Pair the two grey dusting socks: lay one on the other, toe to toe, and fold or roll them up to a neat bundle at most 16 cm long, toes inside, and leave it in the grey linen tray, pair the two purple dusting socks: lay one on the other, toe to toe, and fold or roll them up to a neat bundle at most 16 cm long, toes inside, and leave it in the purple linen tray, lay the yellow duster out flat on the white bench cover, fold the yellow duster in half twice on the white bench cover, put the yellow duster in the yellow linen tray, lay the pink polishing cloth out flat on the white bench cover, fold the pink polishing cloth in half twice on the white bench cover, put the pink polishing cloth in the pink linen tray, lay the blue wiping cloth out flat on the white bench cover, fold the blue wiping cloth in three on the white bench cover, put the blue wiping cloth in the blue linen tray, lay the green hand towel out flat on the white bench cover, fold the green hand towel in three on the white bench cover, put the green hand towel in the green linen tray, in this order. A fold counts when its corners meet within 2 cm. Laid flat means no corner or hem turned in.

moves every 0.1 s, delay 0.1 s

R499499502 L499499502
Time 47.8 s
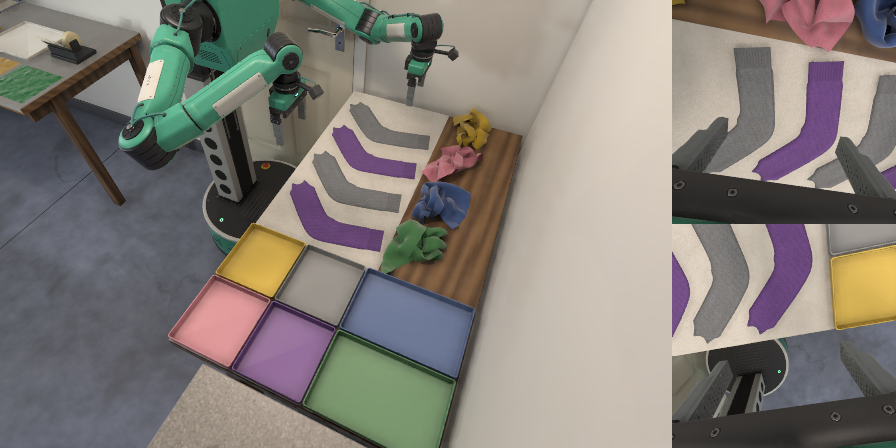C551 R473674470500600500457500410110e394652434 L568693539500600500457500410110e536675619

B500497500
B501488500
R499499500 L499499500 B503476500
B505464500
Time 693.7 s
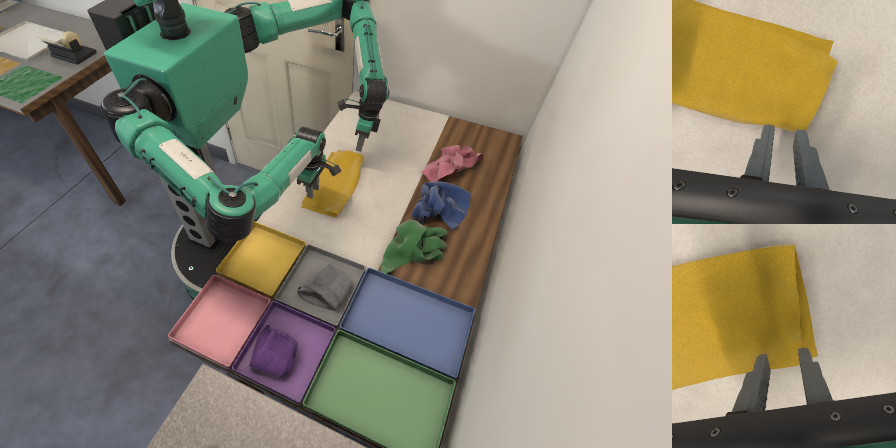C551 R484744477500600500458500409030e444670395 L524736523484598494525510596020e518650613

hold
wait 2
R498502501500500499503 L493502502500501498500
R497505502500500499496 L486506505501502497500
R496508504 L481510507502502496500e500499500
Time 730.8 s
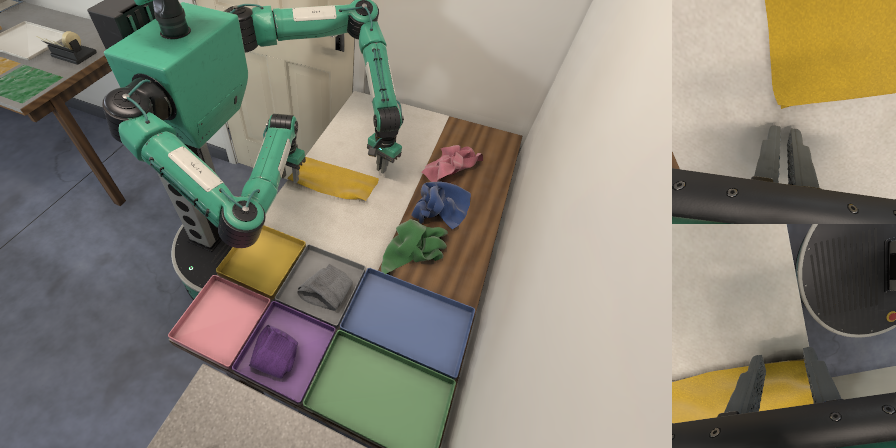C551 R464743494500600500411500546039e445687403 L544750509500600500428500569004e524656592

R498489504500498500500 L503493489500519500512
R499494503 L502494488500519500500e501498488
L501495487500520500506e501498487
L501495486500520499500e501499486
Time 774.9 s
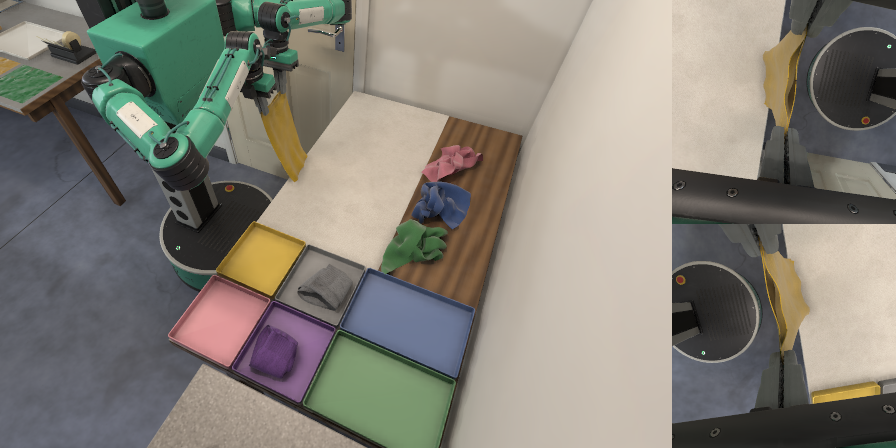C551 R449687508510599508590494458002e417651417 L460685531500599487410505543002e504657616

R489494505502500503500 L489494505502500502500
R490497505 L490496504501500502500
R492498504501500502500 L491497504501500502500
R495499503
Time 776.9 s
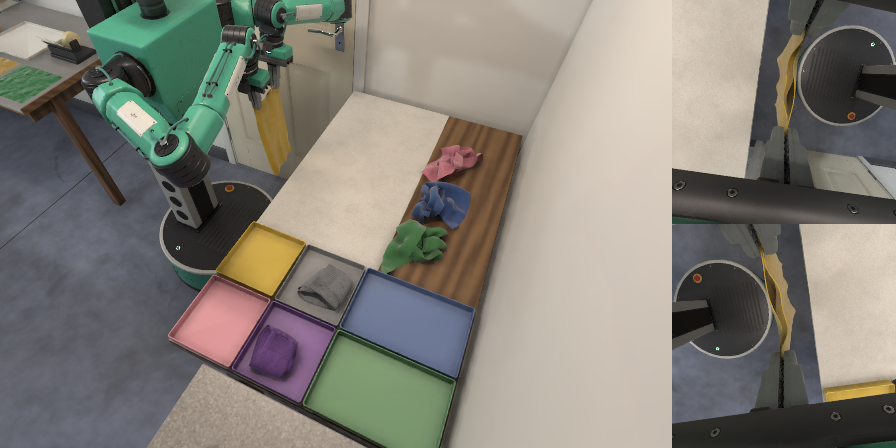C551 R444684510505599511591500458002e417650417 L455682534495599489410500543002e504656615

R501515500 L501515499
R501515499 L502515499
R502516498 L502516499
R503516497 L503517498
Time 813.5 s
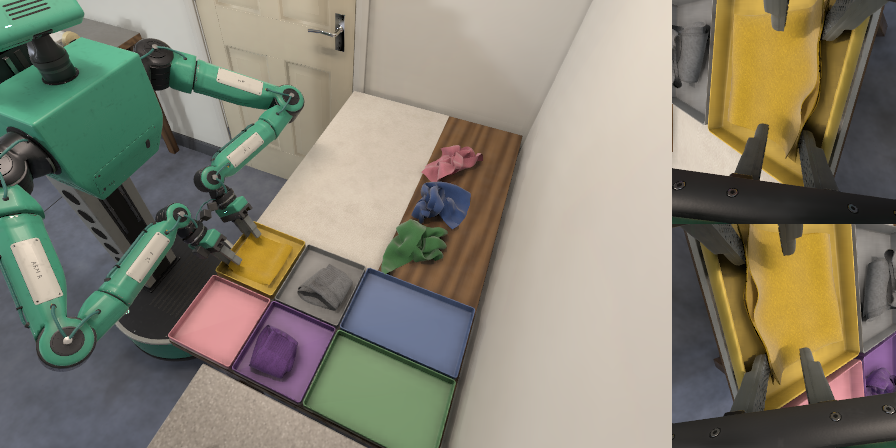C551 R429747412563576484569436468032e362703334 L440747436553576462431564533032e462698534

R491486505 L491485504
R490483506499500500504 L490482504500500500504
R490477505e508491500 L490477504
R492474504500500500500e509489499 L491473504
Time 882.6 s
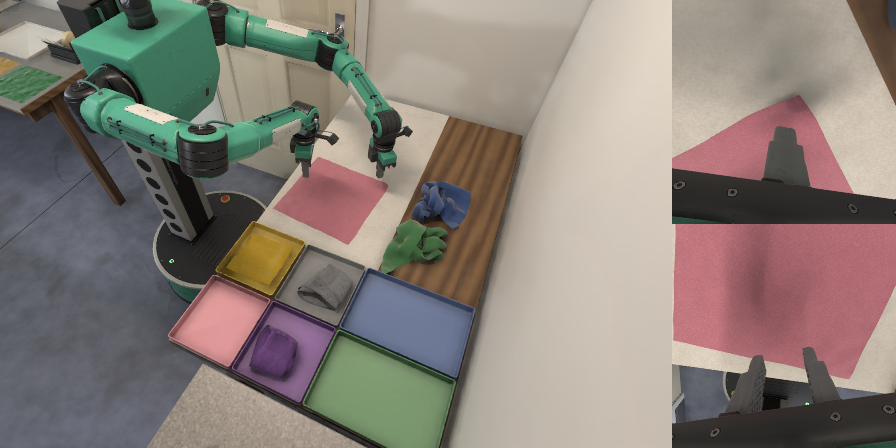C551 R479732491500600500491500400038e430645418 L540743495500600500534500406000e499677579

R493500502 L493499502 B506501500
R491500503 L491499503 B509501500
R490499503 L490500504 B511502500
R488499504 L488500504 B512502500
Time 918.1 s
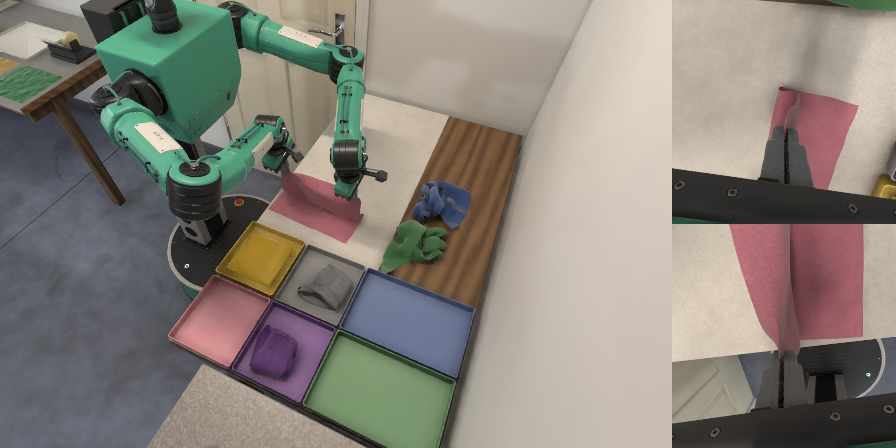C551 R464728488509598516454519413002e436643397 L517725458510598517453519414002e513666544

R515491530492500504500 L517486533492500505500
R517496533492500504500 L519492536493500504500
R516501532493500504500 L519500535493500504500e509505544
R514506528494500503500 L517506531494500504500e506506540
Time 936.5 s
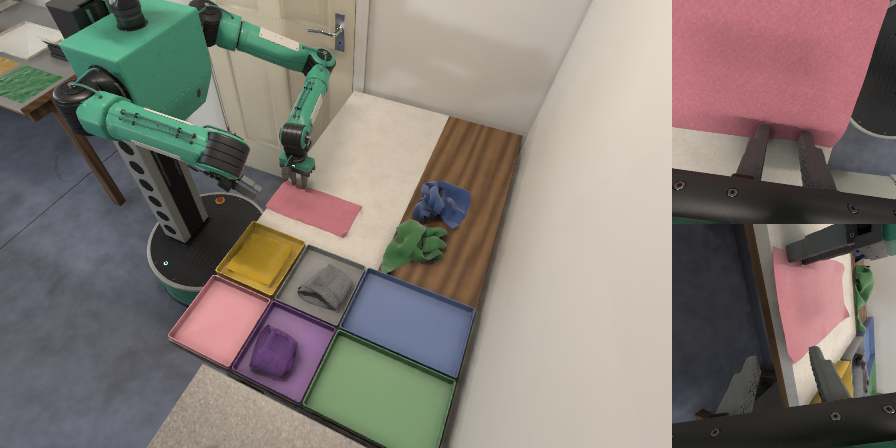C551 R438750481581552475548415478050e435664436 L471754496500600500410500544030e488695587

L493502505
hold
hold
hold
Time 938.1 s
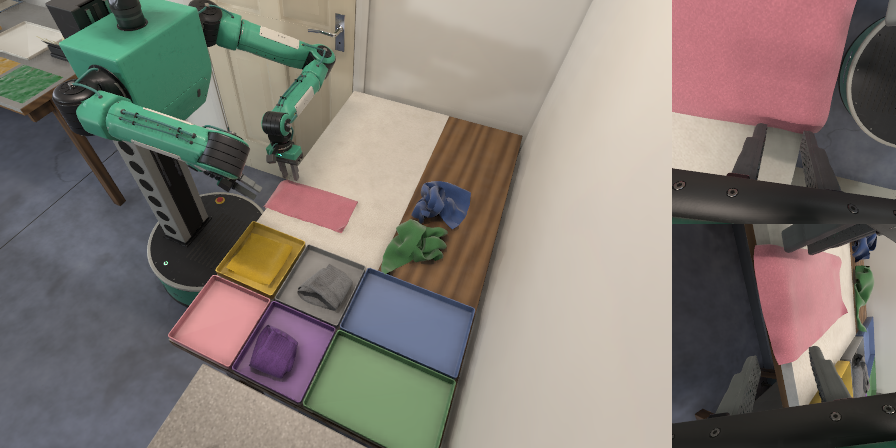C551 R438749481581552475548415478050e435664436 L464749500515599491411517543035e488694592

L490495504492501487500
L489496504492501487500
L489497504492501487500
L489498504492501486504e498506500
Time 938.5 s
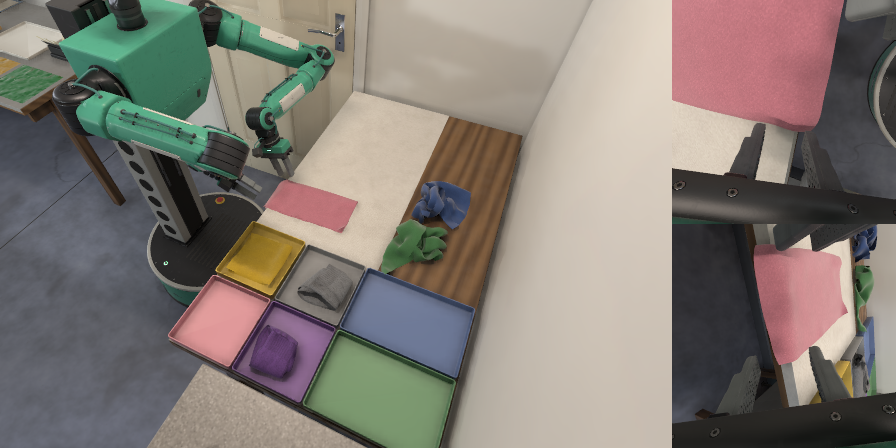C551 R438749481581552475548415478050e435664436 L460747502532592479417538541038e487696594

L488499504492501486500
L487500503492501486500
L487502503492501487500
L487503502491501487504
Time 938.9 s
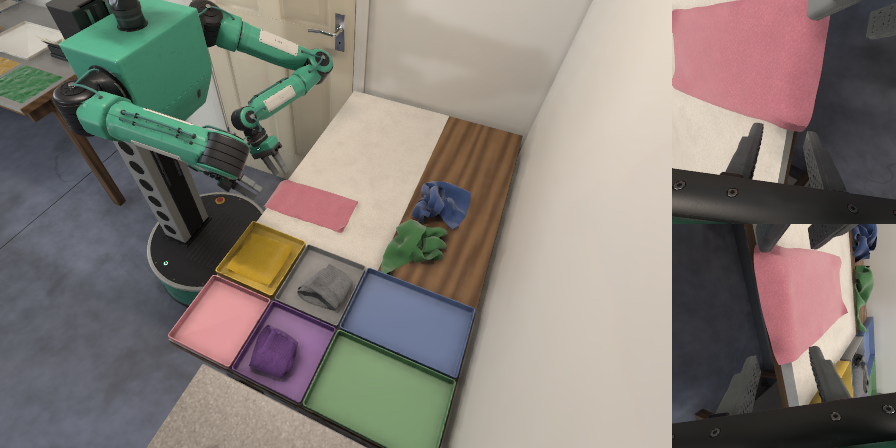C551 R438749481581552475548415478050e435664435 L456747503549581469427558536042e485699594

L488503502492501487500
L489504502493501487500
L490504502493501488500
L491504501493500489504e494510494
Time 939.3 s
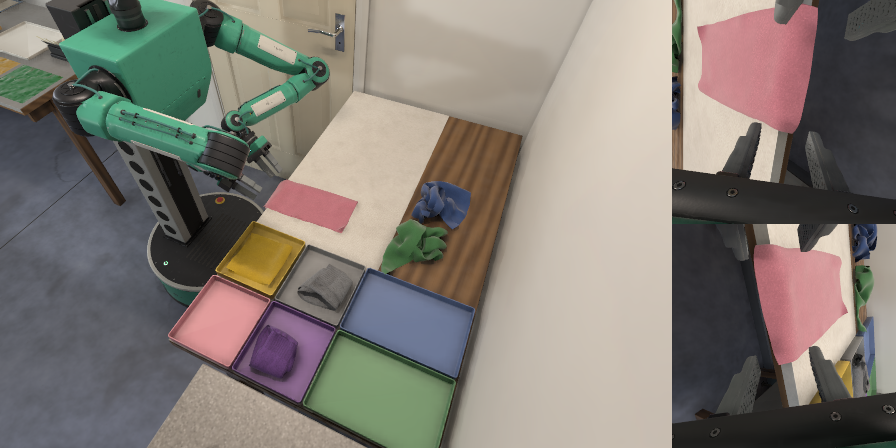C551 R438749481581552475548415478050e435664435 L451749504564565458442576529046e481707592

L491503501493500490500e495509493
L492503501494501491500
L495502501497501494500
hold
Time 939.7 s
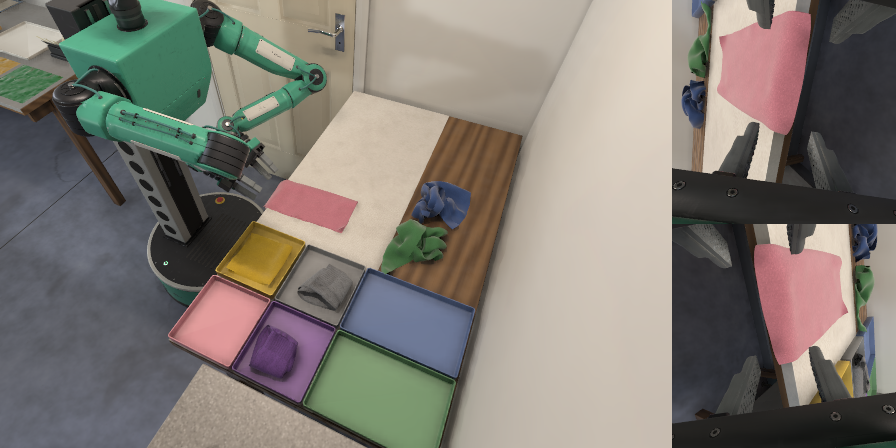C551 R438750481581552475548415478050e435664436 L448750505570554453451584523050e479710590

hold
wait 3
L499500499
hold
hold
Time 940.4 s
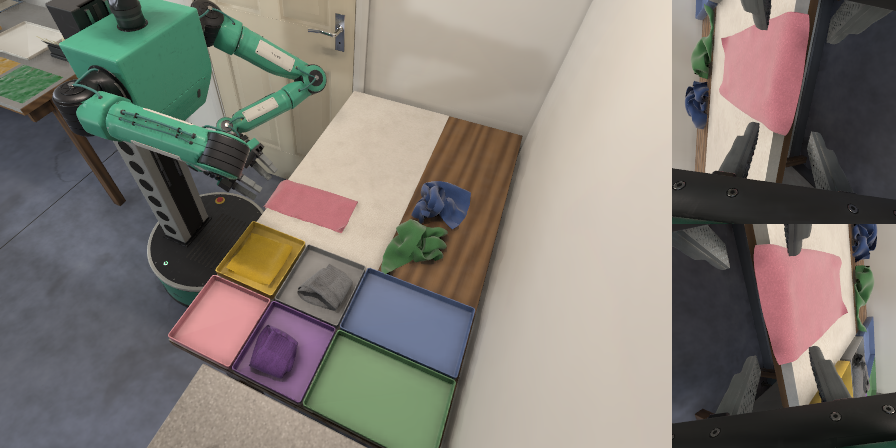C551 R438749481581552475548415478050e435664436 L448750504571553453452585523050e479711589

hold
R505506496499500497500e492515483 L505506496499500497500
R510512491498500495500e485526473 L511512491497500494500
R513514487497500493500e486525475 L514514489497500493500
R515510489497499493500e489518483 L515510491497500494500
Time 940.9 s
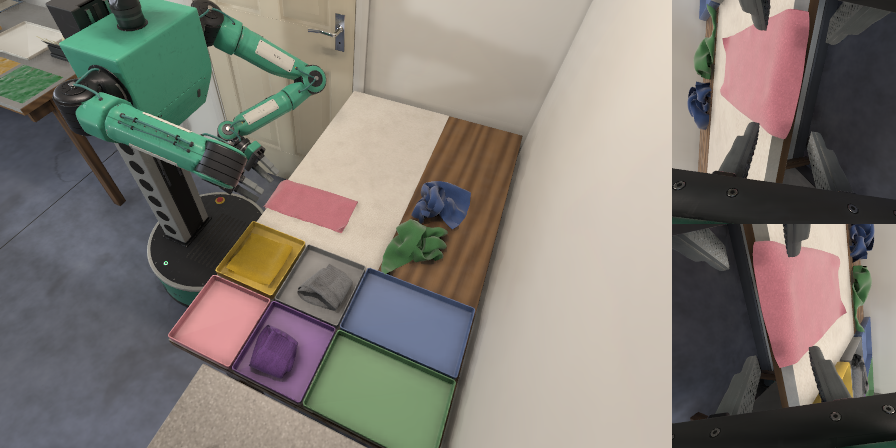C551 R440752479583549474545413479050e432669430 L450753503573549452455587521050e479711589

R515506493498499494500e489514484 L514506494497500495500
R514501494498500495500e489511483 L514502494498500495500
R512500494e490506485 L512499494499500497500
R510499495e491502486 L510498495
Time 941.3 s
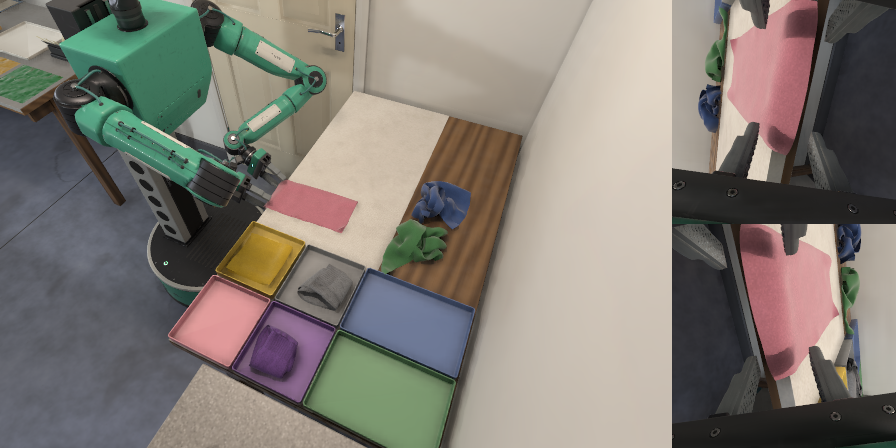C551 R447755475587540472537409483050e427677422 L457757499577541451463591518050e480710588

R506492497e492497487 L506492497
R500488499e493497488 L501488499
R498485500e494497488 L499485500
R498486500e493498489 L498486501
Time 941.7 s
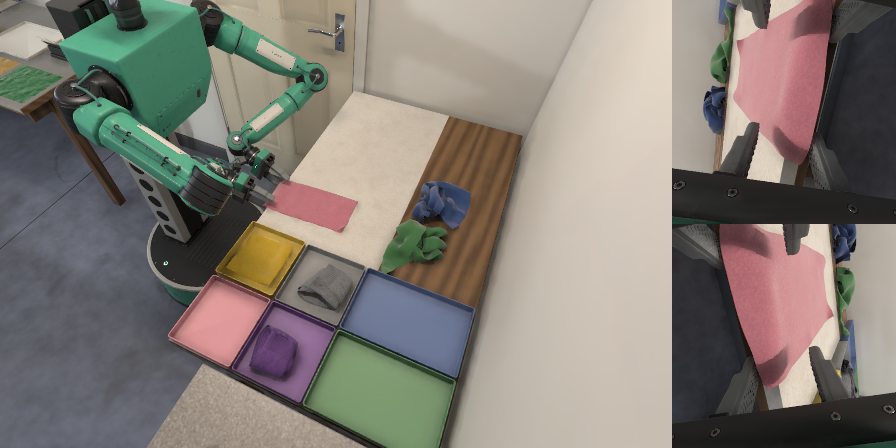C551 R449753474587540472537409482050e424676418 L460754498577541450463591518050e481708588

R498489500e493500490 L498489501
R498492501e493502492 L498491501
R498496501e496503495
Re498500498
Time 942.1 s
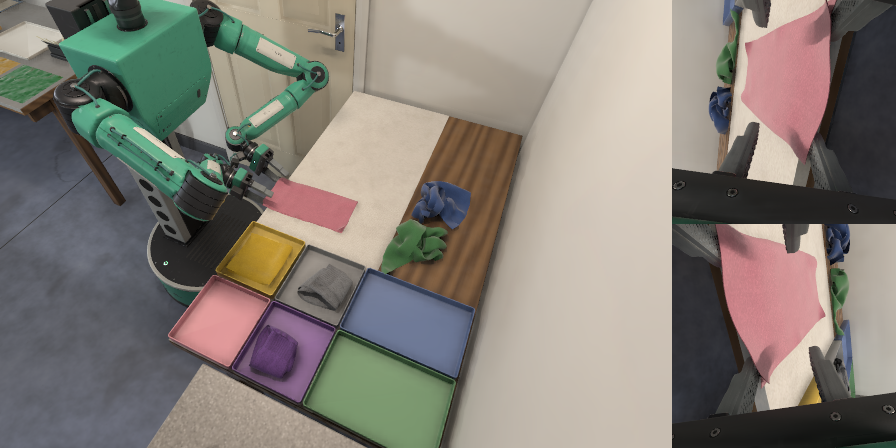C551 R449748474587540473537409483050e422676414 L459749498577541451463591518050e481707588

hold
hold
R499500501500500500489 L499500500500500500489
R498502501e497506497 L498501500
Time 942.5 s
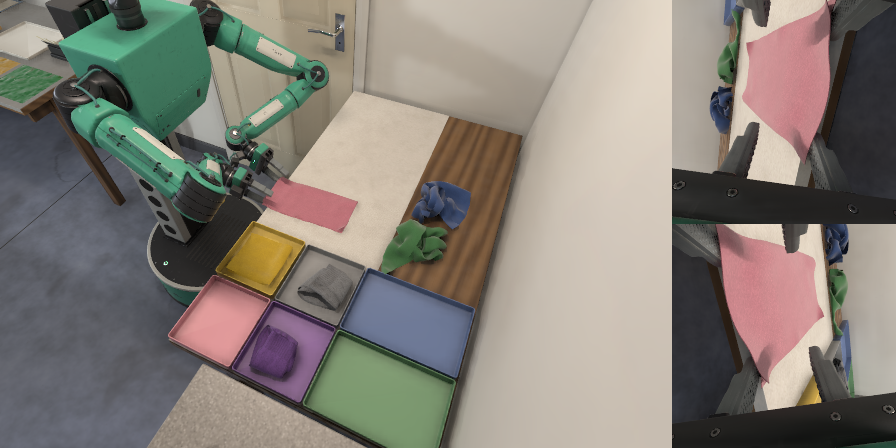C551 R449748474587540472537409483050e421677414 L459749498577541451463591518050e481706588

R497504501500500500484e494511495 L497504501500500500486
R497505501e492513495 L497505501
R497504502500500499490e493512496 L498505501500500499490
R497505502e492513496 L497505501
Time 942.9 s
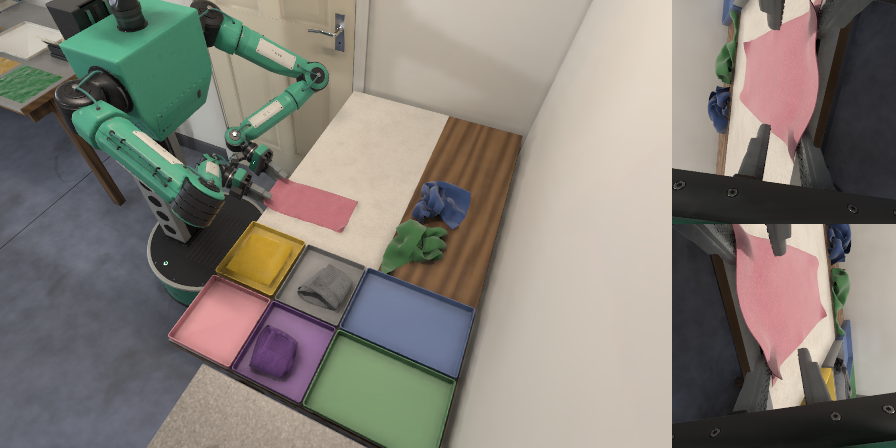C551 R448749475587540472537409483028e419680412 L459751498577541451463591518028e481708588

R497505501500500500491e492513495 L497505502500500500492
R497505501e491512494 L497504501
R497505501e491511495 L497505501500500500497
R498503501500500500497e491510495 L498503501
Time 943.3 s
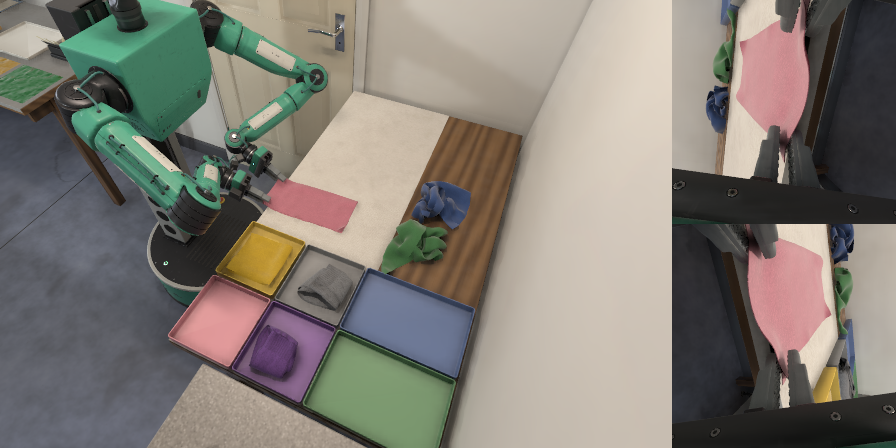C551 R447752475587540472537409482009e416686411 L458753499577541451463591518010e480709588

R498503501e492509495 L498502502
R498501501500500500504e495505497 L499501501
Re498501498
hold
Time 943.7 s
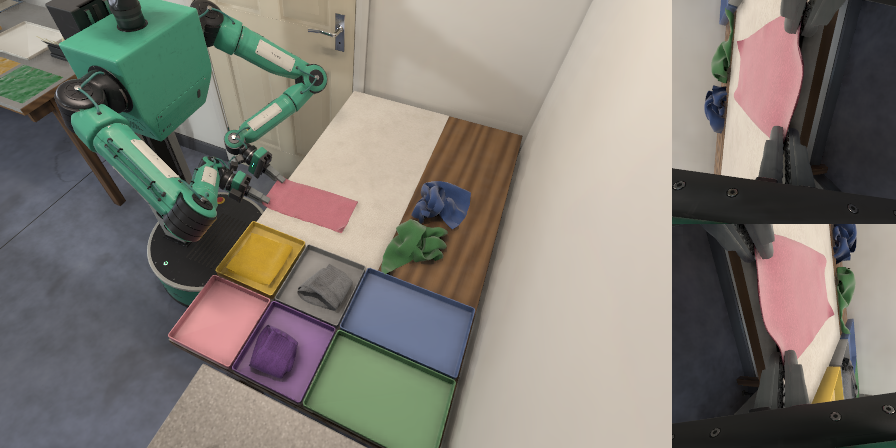C551 R447753475587541472537409482003e413690409 L457754499577540450463591518004e480709588

R500499500500499500495 L499500500500500500495
R500499500
R499500500500500500500 L499500501
hold
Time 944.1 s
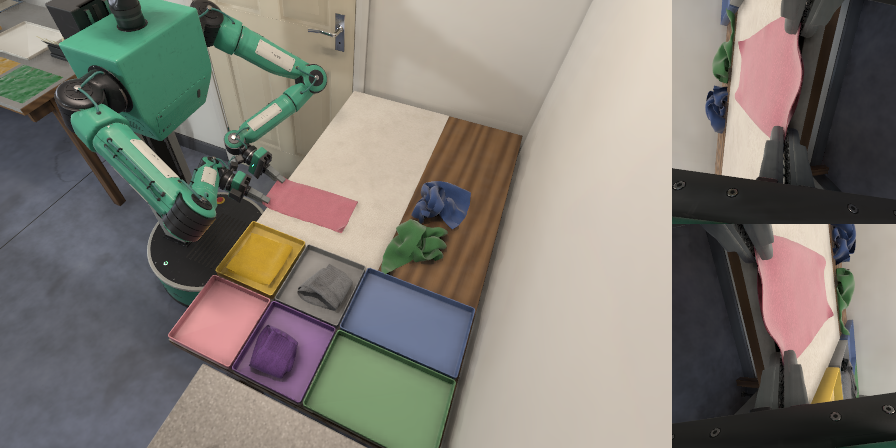C551 R447753475587540473537409483002e413689409 L457754499577540450464592517003e480710588

hold
hold
R499493501501500501500e493501493 L499495501501500502500
R500486500501500503500e487502486 L500487500502500504500
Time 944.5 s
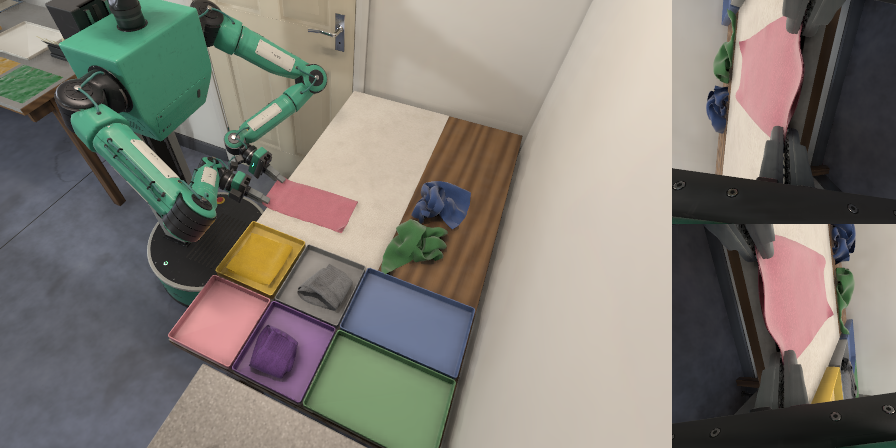C551 R447752475587541473537409482002e412690408 L457753499577540450464592517003e480709588

R500480500501500504500e483501483 L500481500502500505500
R499476500502500504500e484499484 L499476500502500504500
R499471501502500504500e490491487 L498471500502500504500
R499469501502500504500e497485489 L497470501503500505500
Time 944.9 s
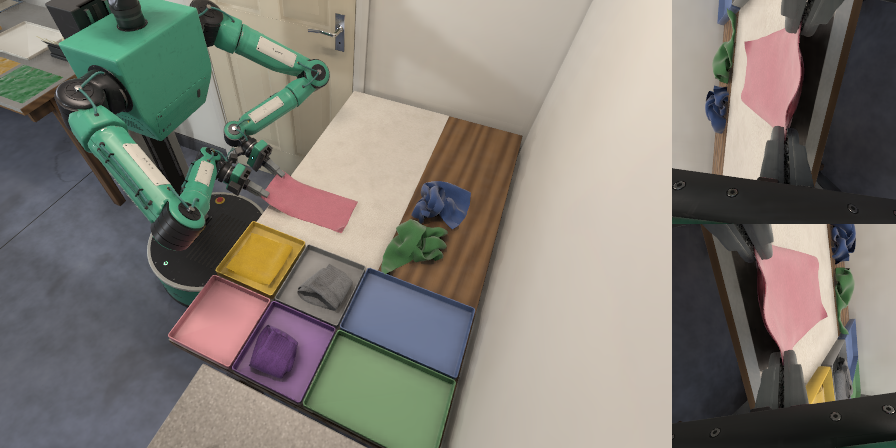C551 R447743475584547474543412480002e406689402 L457744499574547452457588520002e483704589

R498466502503500505500e501480491 L497466502503500506500
R496464503503500506500e501479492 L496463503503500506500
R494461504503500506500e505473494 L494460503503500506500
R492460504503500506500e507469496 L492459503503499506500
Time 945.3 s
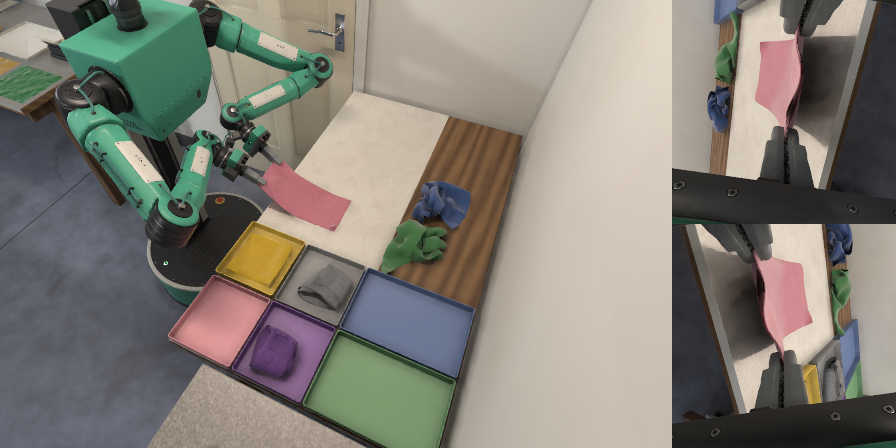C551 R446730476581554476549416477002e407683400 L456731500570554453451584524002e485700588

R493466504502500506500e505475497 L493464503502499506500
R497481502e502487498 L496478501
R499495501e500496499 L499492500501500501500
hold
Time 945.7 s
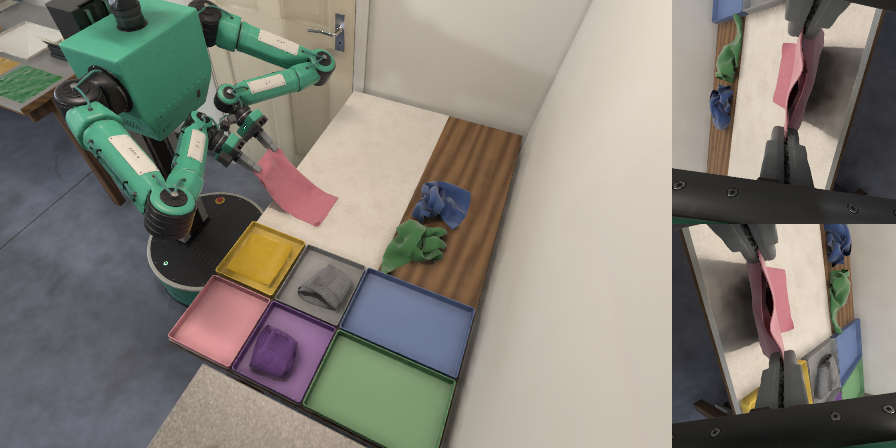C551 R444719477577560477555420475002e409673399 L454719501566560455445580526002e488695585

L499499500
hold
hold
hold
R500495500502500504500 L500495499501500503500
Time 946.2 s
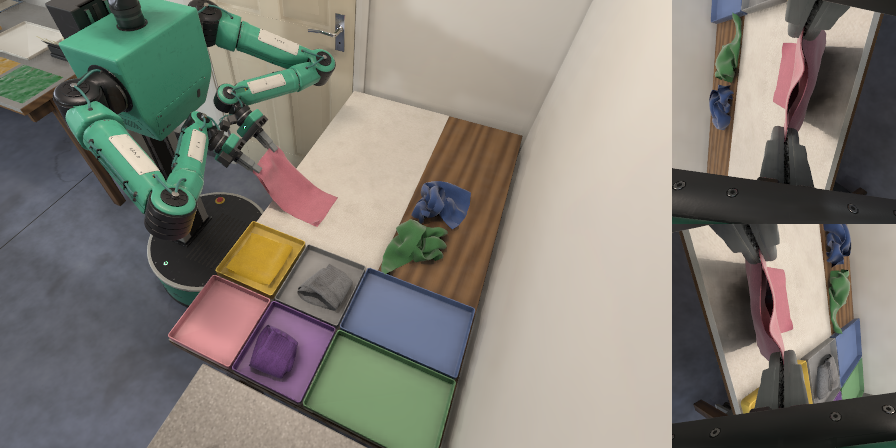C551 R444719477577559477554420475002e409673399 L454719500566560456445579526002e488695584

R501490500504500507500 L501491499503500507500
R501486499505500510500 L501487499505500510500
R499484499505500511500 L501485500505500511500
R499482498506500512500 L500482500505500512500
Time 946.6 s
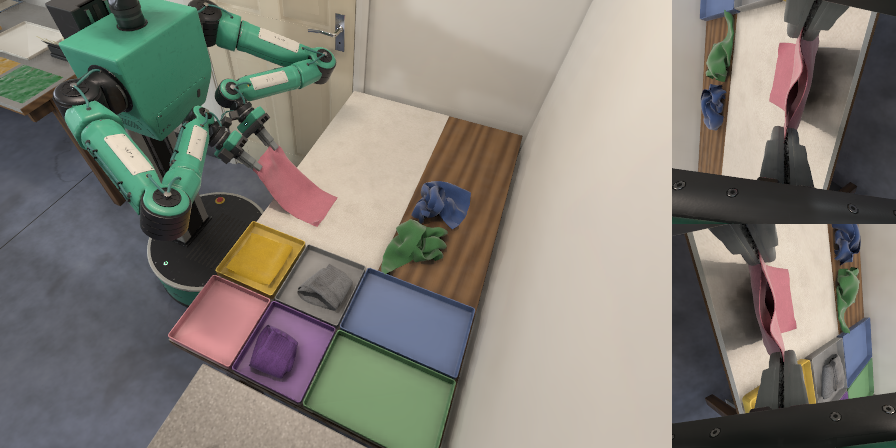C551 R445716477572567480561426471002e407670396 L455716500561568458438573529002e488693585

R499481498506500513500 L500481499505500513500e508479499
R499480499506500513500 L499480499506500512500e511469498
R498479501506500512500 L498479501506500511500e511464500
R497478501506501511500 L497478502505500511500e509463502
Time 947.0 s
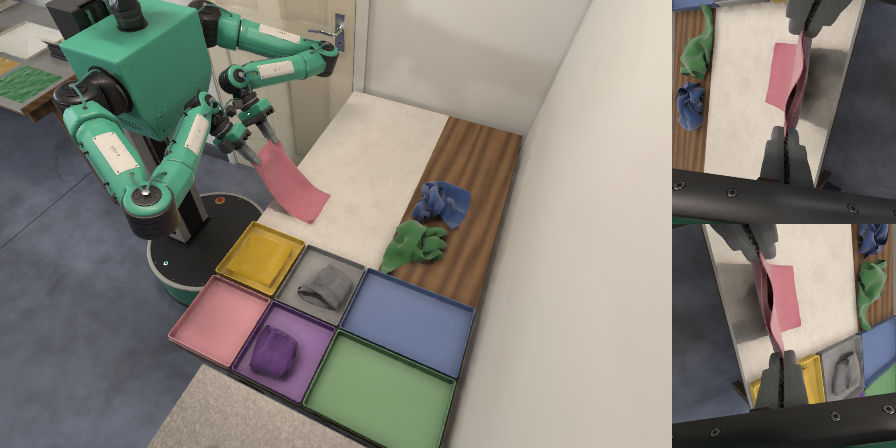C551 R444708476556582487574443465002e403661392 L455708500546581465426557535002e493681584

R496478502505501510500 L496478503505500511500e508464503
R495476502505500510500 L495477503505500511500e506464504
R494476504505500510500 L494476503505500510500e505463504
R492476504505500510500 L492477503504500510500e503465504
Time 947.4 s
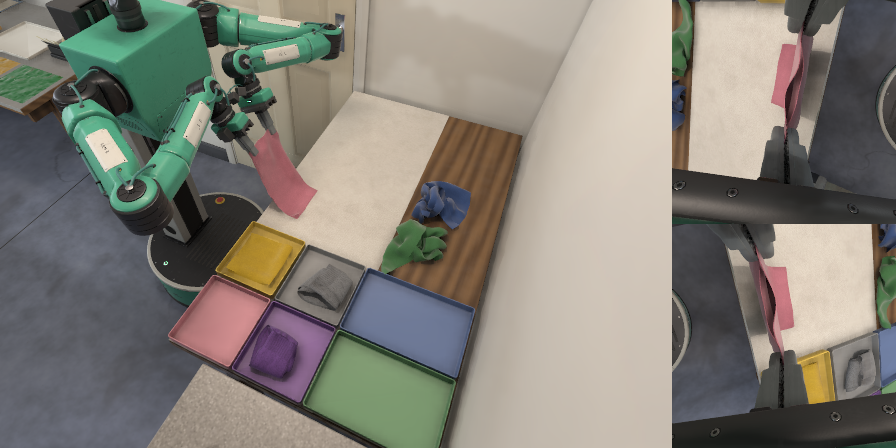C551 R443699477545589492581456461002e401656390 L454700501535589470419544538002e495669585

R491478505504500510500 L491478504504500510500e501475502
R492478504504500509500 L492478504504500509500
R492480505503500507500 L492480503504500508500
R492482504503500507500 L492483503503500507500
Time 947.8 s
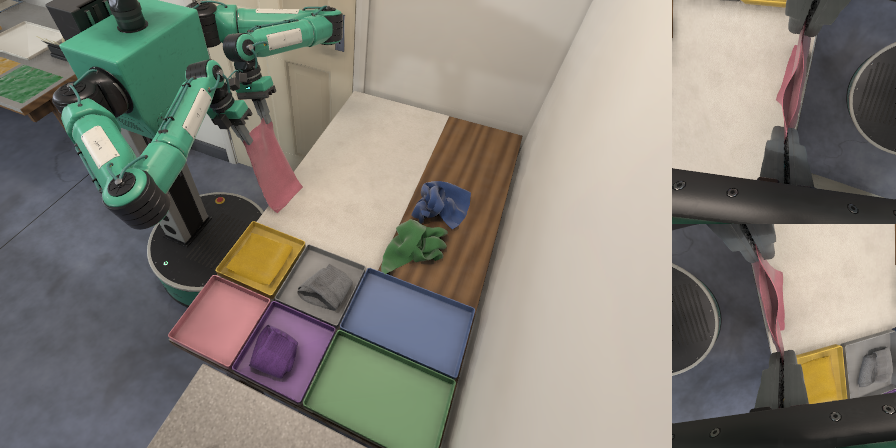C551 R440689478531595499586471459002e401650391 L451690502521595476413529540002e496657585

R492483504503500507500e499490500 L491485504503500506500e501485501
R492485504503500506500 L492486504503500505500e500481503
R492487504502500504500 L493486504502500504500e499482503
R495492502501500503500 L495492503501500503500e499491503
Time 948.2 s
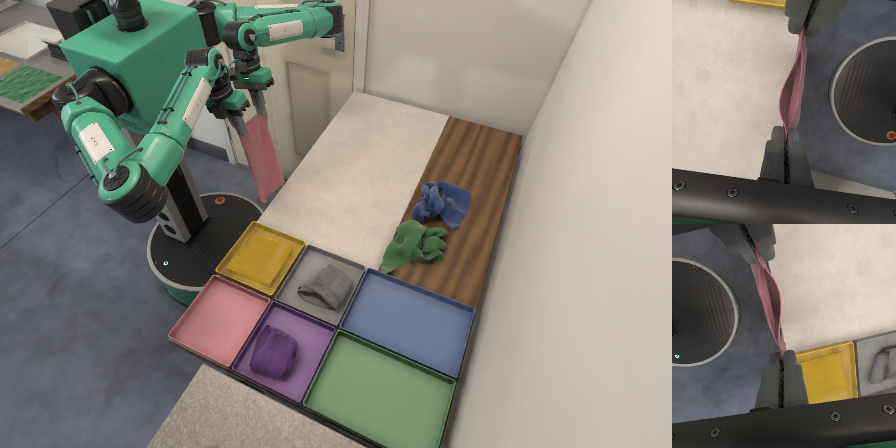C551 R437682480522597503589481458002e401646391 L447683503512597480411520541002e496650585

L498497501
hold
hold
hold
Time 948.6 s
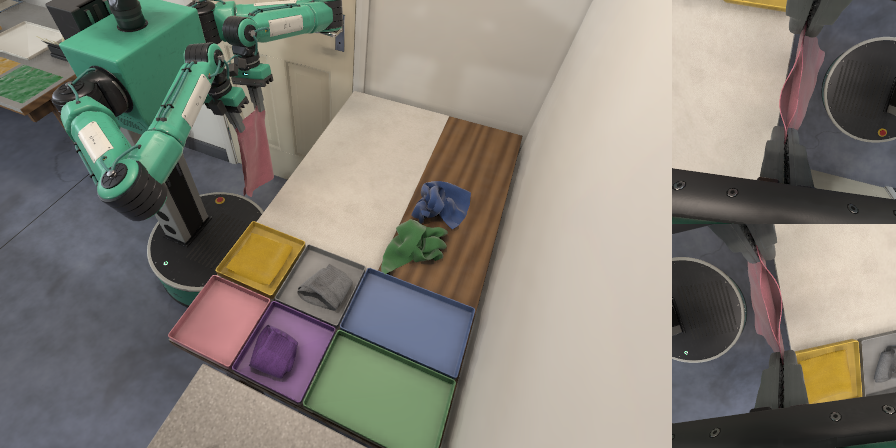C551 R436681480520598503589483458002e401646391 L447682504511598481411518541002e495649586

hold
hold
hold
hold
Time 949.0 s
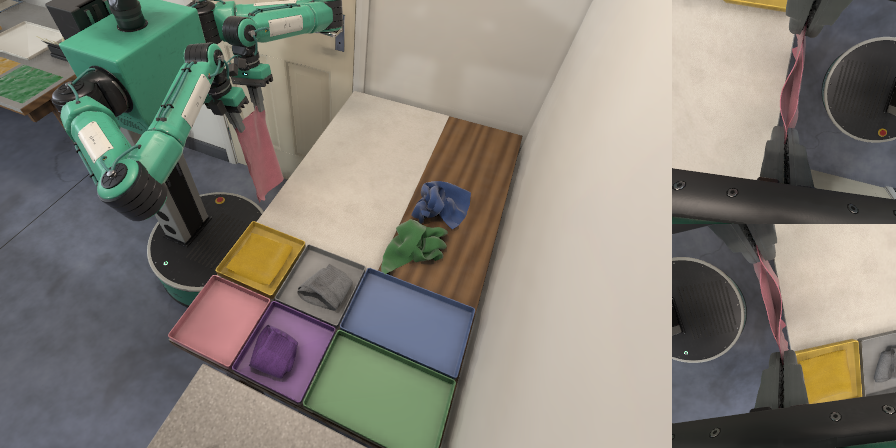C551 R436681480520598503589483458002e401646391 L447682504511598481411518541002e495649586

hold
hold
R499499501
hold
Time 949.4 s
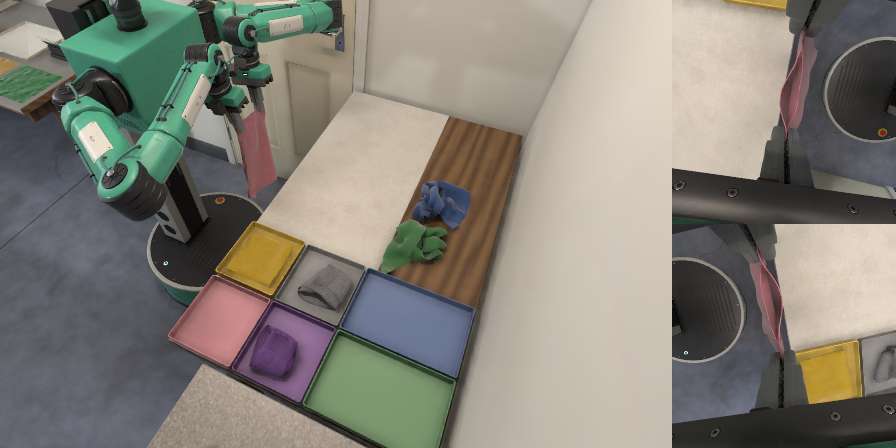C551 R436681480520598503589483458002e401646391 L447682504511598481411518541002e495649586

hold
hold
hold
hold
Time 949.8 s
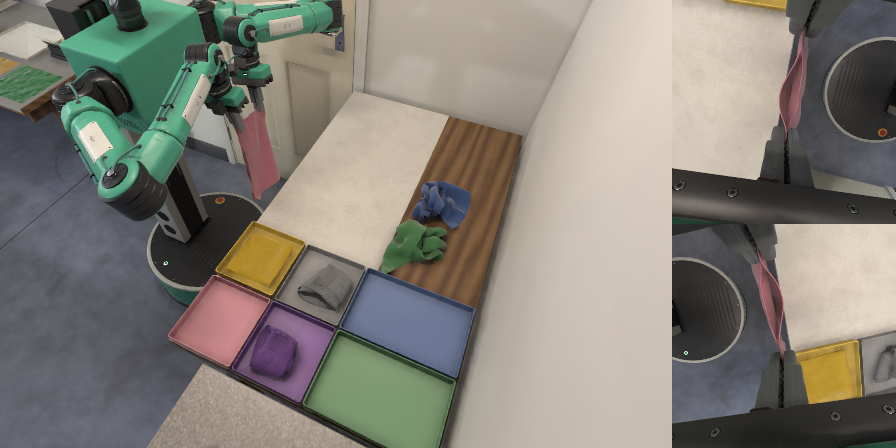C551 R436681480520598503589483458002e401646391 L447682504511598481411518541002e495649586

hold
hold
hold
hold
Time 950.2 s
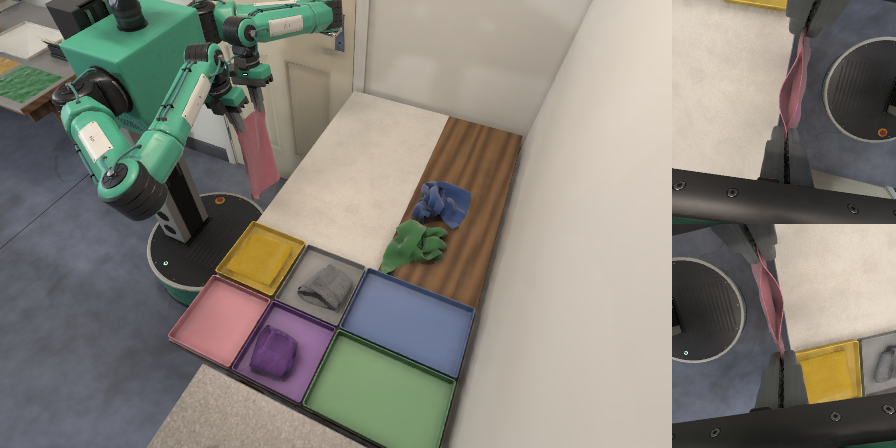C551 R436681480520598503589483458002e401646391 L447682504511598481411518541002e495649586

hold
hold
hold
hold
